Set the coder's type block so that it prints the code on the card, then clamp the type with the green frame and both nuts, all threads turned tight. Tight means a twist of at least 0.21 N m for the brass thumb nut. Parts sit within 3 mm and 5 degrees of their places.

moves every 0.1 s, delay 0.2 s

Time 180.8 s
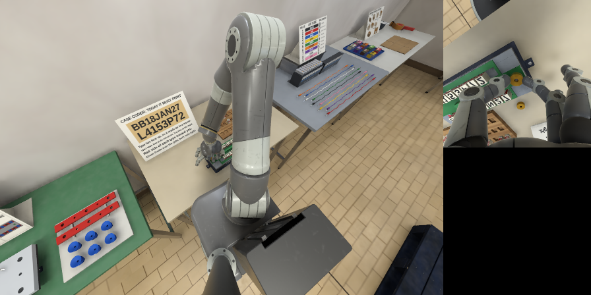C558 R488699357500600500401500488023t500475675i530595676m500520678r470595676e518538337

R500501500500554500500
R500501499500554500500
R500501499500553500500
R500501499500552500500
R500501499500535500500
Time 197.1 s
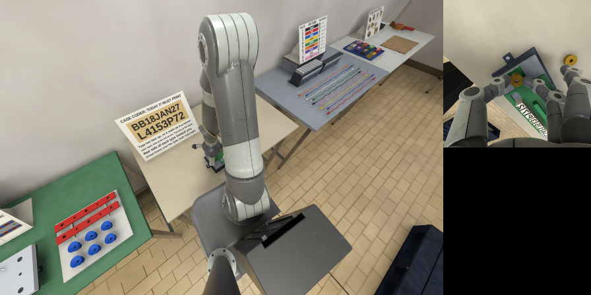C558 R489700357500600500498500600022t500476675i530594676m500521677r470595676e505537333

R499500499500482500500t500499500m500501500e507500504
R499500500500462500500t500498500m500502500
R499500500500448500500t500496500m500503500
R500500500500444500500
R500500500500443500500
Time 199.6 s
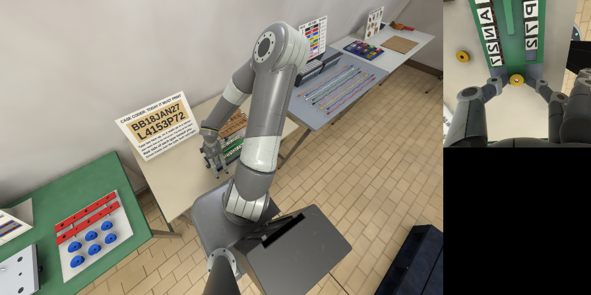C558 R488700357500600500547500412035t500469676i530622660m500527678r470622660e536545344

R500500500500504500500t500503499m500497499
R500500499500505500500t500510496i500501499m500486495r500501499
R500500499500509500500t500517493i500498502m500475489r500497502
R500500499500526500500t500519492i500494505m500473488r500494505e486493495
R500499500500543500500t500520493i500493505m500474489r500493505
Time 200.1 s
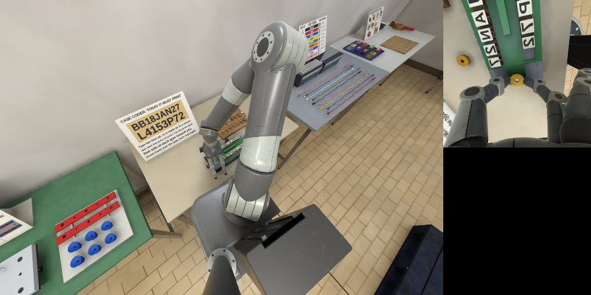C558 R488700357500600500539500408024t500474676i530620662m500522677r470620661e535545344

R500499499500550500500t500520493i500492506m500473489r500495503
R500499499500551500500i500494504r500496503
R500499499500551500500i500494504m500474489r500493504
R500499499500552500500t500519493m500475490r500493504
R500499499500554500500t500518494i500495503m500477491r500496502
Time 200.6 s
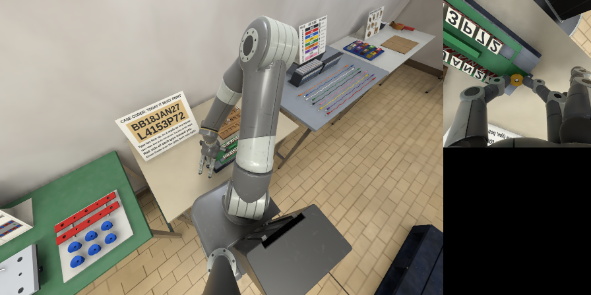C558 R488700357500600500457500410022t500475676i530610669m500520677r470610668e527542341

R500499499500555500500t500517494m500478491r500495502
R500499498499556500500i500497502m500479492r500495503
R499499498499556500500t500516494i500497502r500494503
R499499499500556500500m500480492r500495502
R499499499500556500500t500515495i500499500m500481493r500497501
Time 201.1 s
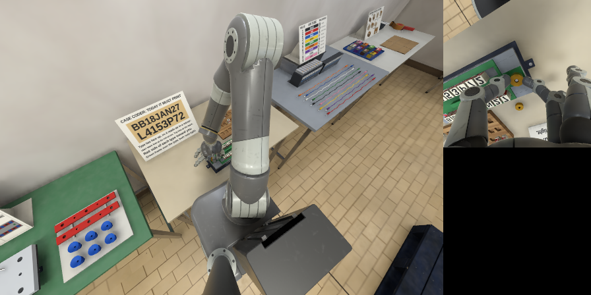C558 R488700357500600500400500495022t500475676i530604672m500520677r470601674e518539338

R499499499500556500500i500501499r500497501
R499499499500556500500t500514495i500500499m500482493
R499499499500555500500i500497501
R499499500500555500500t500513495i500496502m500482493
R499499500500543500500i500494503m500483493
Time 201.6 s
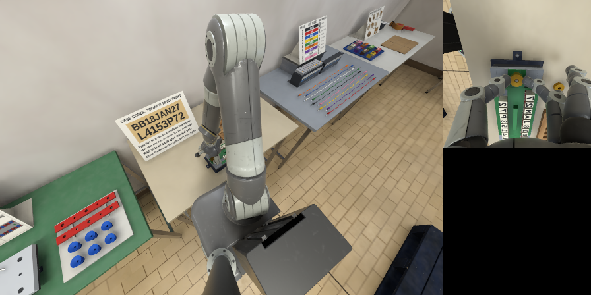C558 R488700357500600500449500586022t500475676i530602673m500521677r470595676e508537334

R499499500500520500500m500483494
hold
R499499500500500500500
hold
hold
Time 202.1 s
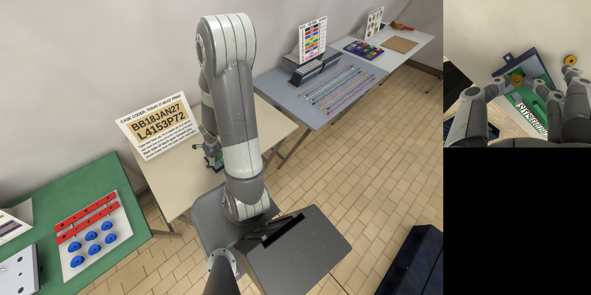C558 R489700357500600500498500600022t500476676i530596676m500521678r470595676e504537332

R499500500500494500500t500506498m500491497
R499500500500486500500t500499500m500499500
R499499500500469500500t500498500m500501500
R499499500500452500500t500498500m500503500
R499500499500444500500t500497500m500503500e519502508
R500500499499443500500t500497500m500503500
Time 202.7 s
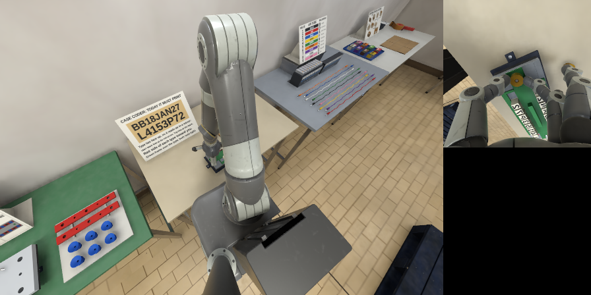C558 R489700357500600500481500598025t500474676i530596676m500522678r470595676e505537333

R500500501499444500500
R500500500500445500500i500512494m500502500r500512494
R500500499500445500500i500517490m500502500r500517491
R500500499500444500500i500520487r500517490
R500500500500444500500i500514490r500516489
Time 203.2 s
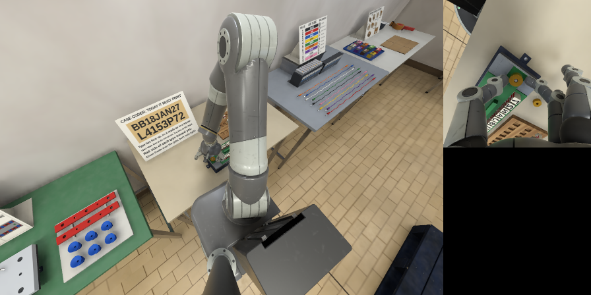C558 R488700357500600500402500519033t500470676i530598675m500526678r470597675e515538337

R501500500500445500500i500512491r500513490
R501500500500445500500i500508494r500510492
R500500500500446500500i500505496
R500500500500448500500i500502498
R500500499500449500500
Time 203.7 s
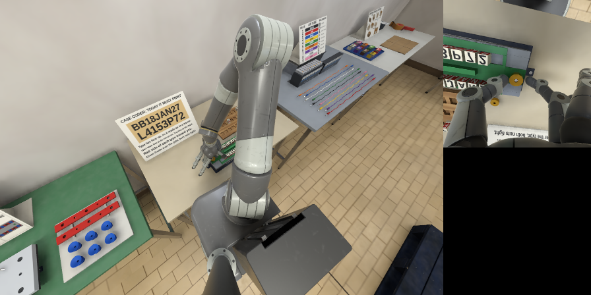C558 R488700357500600500438500422035t500470676i530622659m500528678r470622660e525541340

R500500500500450500500r500501499
R501500500500451500500i500503497
R501500500500461500500
R500500500500481500500
hold
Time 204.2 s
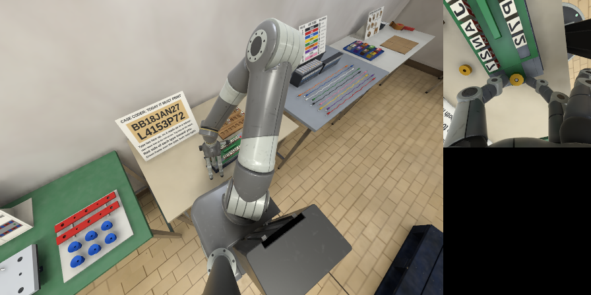C558 R488700357500600500532500405035t500470676i530622660m500528678r470624657e532543343

hold
hold
R500500500500502500500t500505500i500503497m500495500
R500500500500503500500
R500500500500503500500t500505500m500495500
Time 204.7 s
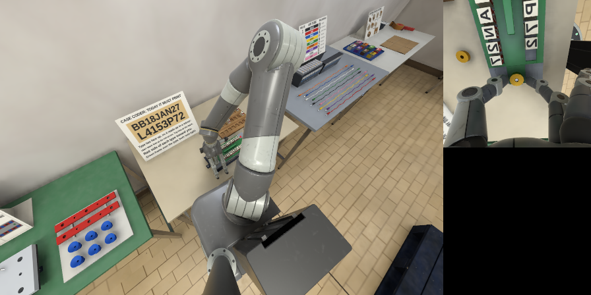C558 R488700357500600500547500412035t500470676i530622660m500528678r470624657e533544344

R500500500500504500500t500501500i500503497m500499500
R500500500500505500500t500509497i500501499m500487495r500497503
R500500499500509500500t500517493i500498502m500474489r500493506
R501500499500525500500t500521491i500494505m500470486r500493506e498499498
R501499500500541500500t500519492i500492506m500473488r500492506
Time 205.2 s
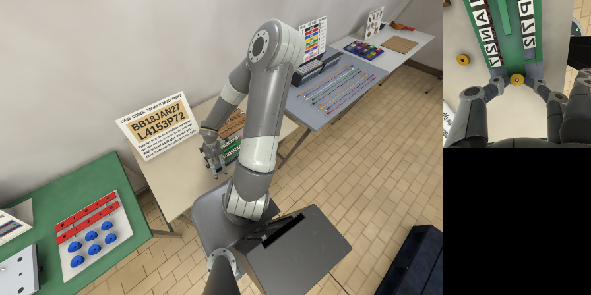C558 R488700357500600500541500409026t500474676i530621661m500523678r470624657e532544343

R500499499500548500500t500520492i500492506m500473488r500492506
R500499499500551500500i500494504r500492506
R500499499500552500500t500520493i500494504r500492505
R500499499500553500500i500495503r500492505
R500499498499554500500t500519493i500495503r500492505
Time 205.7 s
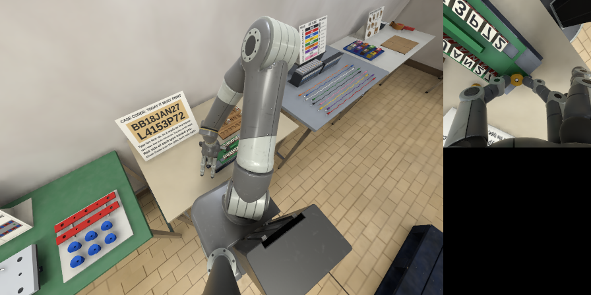C558 R488700357500600500468500405022t500475675i530611668m500521677r470612667e528542341

R500499498499555500500i500495503m500474489r500492505
R500499498500556500500i500495503
R499499498500556500500t500519493m500475490
R499499498500556500500r500499500
R499499500500556500500
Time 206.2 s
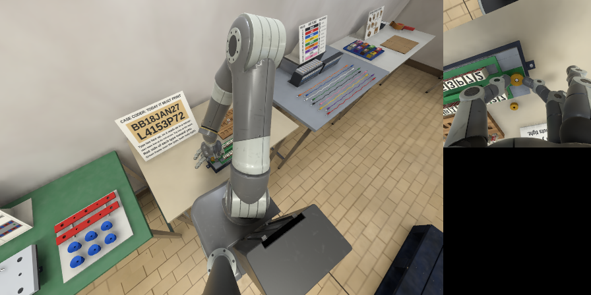C558 R488700357500600500402500481022t500475675i530604673m500521677r470601674e518539338

R499499499500556500500t500517494m500477490r500499500
R499499499500556500500t500516494m500478491r500497501
R499499499500556500500m500479491
R499499500500556500500t500515495m500479492r500496501
R499499500500545500500
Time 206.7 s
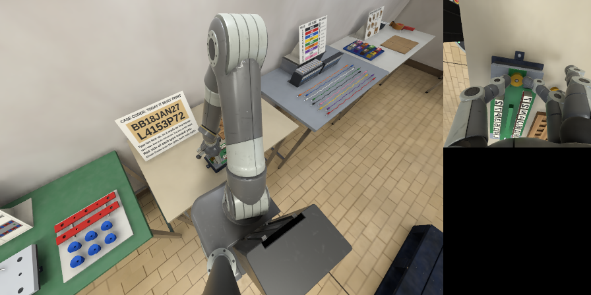C558 R488700357500600500438500579022t500476675i530602674m500521677r470598675e509537334

R499499500500522501500t500514495m500480492
hold
R499500500500500500500
Rt500513496m500481493
hold
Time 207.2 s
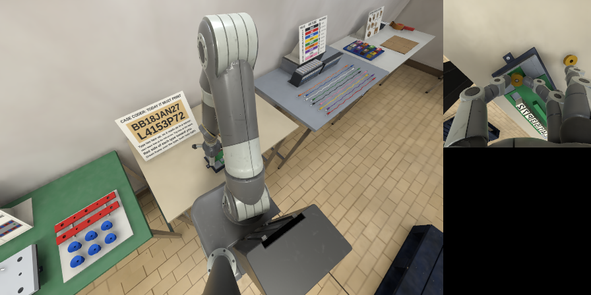C558 R488700357500600500497500600022t500476675i530602674m500521678r470594676e505537332

R499499500500497500500t500507498m500489497
R499499500500493500500t500501500m500499500
R499500500500481500500t500499500m500501500e507500503
R499500500500461500500t500498500m500502500
R499500500500448500500t500497499m500503499
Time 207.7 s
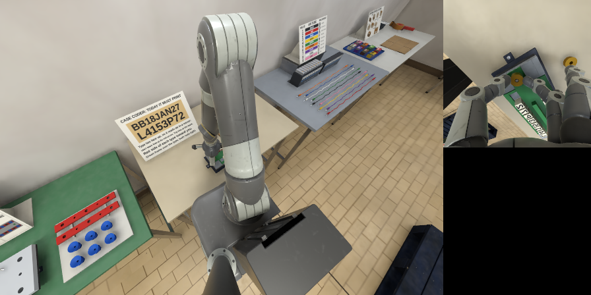C558 R488700357500600500492500600024t500475676i530602674m500522678r470594676e505537332

R500500500500444500500t500497499
R500500500500444500500t500497499i500501499m500503499r500502499
R500500499500444500500t500498500i500504498m500502500r500506498
R500500499500444500500i500513491r500517491
R500500499500444500500i500514491m500501501r500520489
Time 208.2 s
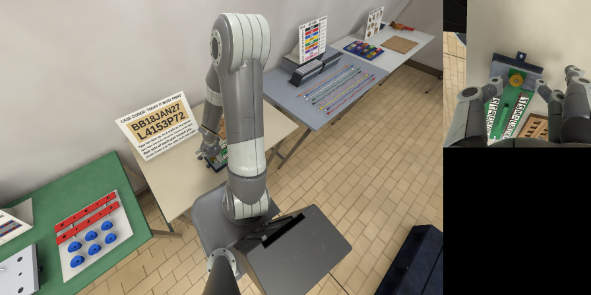C558 R488700357500600500421500561031t500471675i530602674m500525677r470594676e512537335

R500500500500445500500i500512492r500519488e522505509
R500500500500446500500i500511491r500514490
R501500500500447500500r500508493
R500500499500449500500i500506495r500505496
R500500500500450500500i500504497r500503497
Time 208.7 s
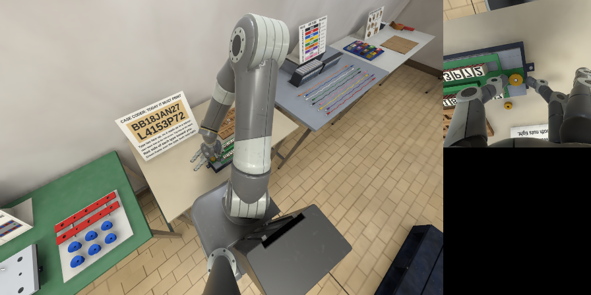C558 R488700357500600500409500458034t500470675i530617664m500528678r470618663e522540339

R501500500500449500500r500505496
R501500500500450500500
R500500500500451500500r500503497
R500500500500451500500i500501499e515507506
R500500500500465500500e515507505
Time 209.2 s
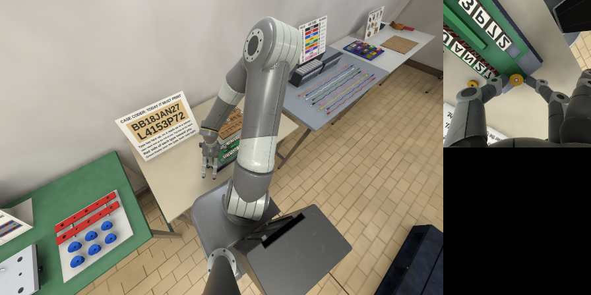C558 R488700357500600500498500400034t500470675i530624658m500528678r470624658e530543342

R500500500500485500500
R500500500i500502498
hold
Ri500502498m500499500
R500500500500502500500t500504501m500495500
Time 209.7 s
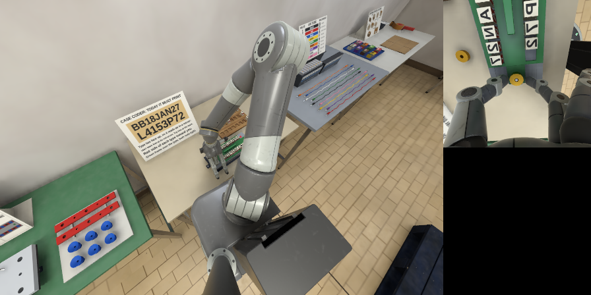C558 R488700357500600500548500412034t500470675i530623659m500528678r470625657e536545344

R500500500500503500500i500502498m500495500
R500500500500503500500t500504500m500495500
R500500500500503500500t500502500m500496500
R500500500500504500500t500509497i500501499m500486495r500497503
R500500500500506500500t500516494i500497503m500476490r500493506
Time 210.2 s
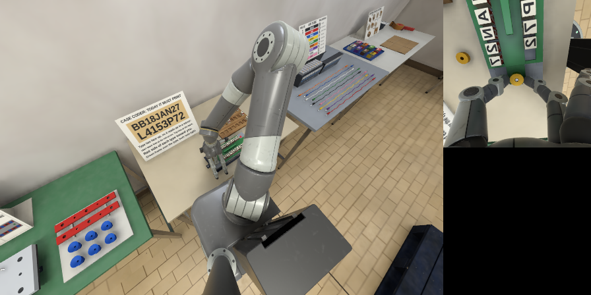C558 R489700357500600500545500411028t500473676i530622659m500524678r470625657e535545344

R500500500500518500500t500518493i500493506m500474488r500493506
R500499500500536500500i500491507m500475490r500492506
R500499500500546500500t500518494i500491506m500474489r500492506
R500499499500548500500i500493505r500492506e491496496
R500499499500549500500i500494504m500475490r500492505
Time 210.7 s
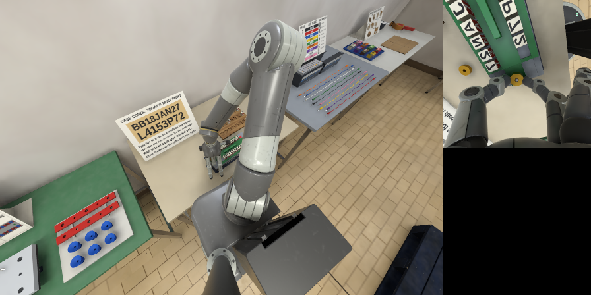C558 R488700357500600500514500401023t500475675i530616665m500521678r470618663e533544343

R501499499500550500500t500517494i500492505m500476490r500492505
R500499499499550500500t500516495i500495503m500477491r500492505
R500499499499551500500i500496502m500478491r500492505
R500500498500553500500t500515495i500497501m500480492r500493504
R500500498500554500500i500497501
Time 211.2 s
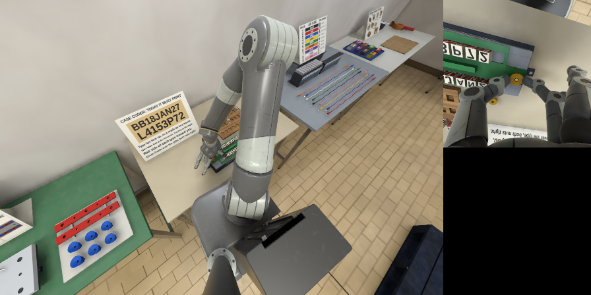C558 R488700357500600500427500432023t500474676i530604672m500520678r470606671e526541341

R499499498499555500500t500514495i500496502m500481492
R499499498499556500500i500495502r500498501
R499500498500556500500i500495502m500482493
R499499498500555500500e485497494
R499499498500556500500t500513496i500498501r500499500
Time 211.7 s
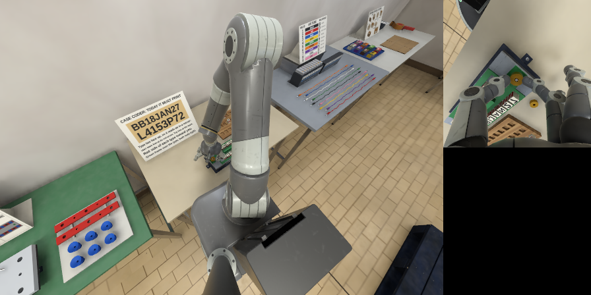C558 R488700357500600500405500531023t500474676i530599674m500521678r470599675e516539337

R500500499500556500500r500499500
R499500499500555500500r500499500
R499499499500538500500r500497501
R499499500500515500500t500511496m500482493
hold
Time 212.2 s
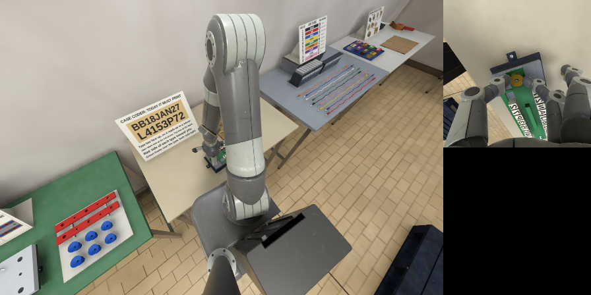C558 R488700357500600500484500599022t500476675i530595676m500521678r470597676e507537334

Rt500510497i500499500m500483494
Rt500506498m500489496
R499500500500496501500t500503499m500495498
R499500500500491501500t500499500i500501500m500500499
R499500500501475500500t500498500m500501500
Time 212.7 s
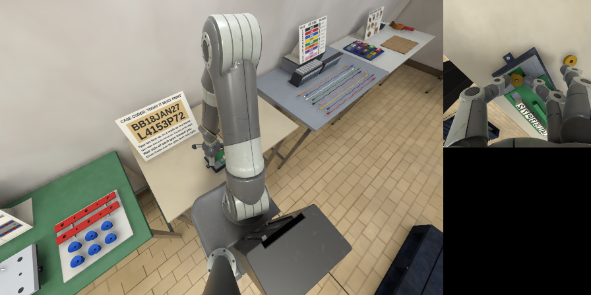C558 R488700357500600500496500600023t500475675i530594676m500521678r470594676e507537333

R499500499501456500500t500497500m500502500
R500500499500446500500t500497500m500503500
R501500500500444500500t500497500m500503500e520504508
R500500500500444500500i500502499m500503500r500502499
R500500500500444500500t500499500i500515492m500503500r500515492
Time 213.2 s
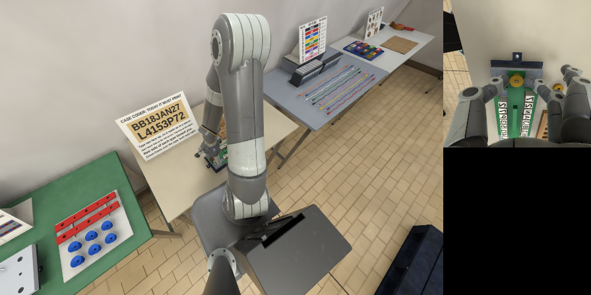C558 R488700357500600500431500573030t500472676i530595676m500525678r470594676e511537335

R500500499500444499500i500517491r500517491
R500500500500445500500i500516490r500517490
R500500500500446500500i500514490r500515489
R501500499500446500500i500512490r500513490
R500500499500447500500
